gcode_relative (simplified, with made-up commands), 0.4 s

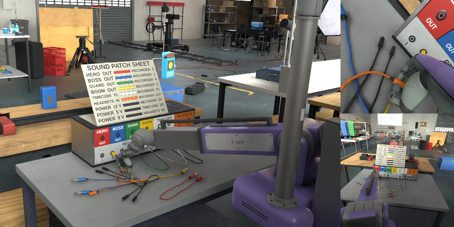R 765 287 -1, 1 -7 -100, 97 24 0, 0, tips 18 36 104, 19 58 104, 7 32 75, -8 28 69, -17 31 60. Base. Camera -677 968 751, 81 -52 -28, -53 -85 4

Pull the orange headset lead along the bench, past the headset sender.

G91 G1 X-4.4 Y-5.4 Z21.8
M100 (thumb) 1.6 9.8 -6.6
M100 (index) 2.7 -8.1 -7.1
M100 (middle) 0.1 0.3 -3.5
M100 (ring) 0.1 0.2 -3.0
M100 (little) -0.3 -0.3 -2.0
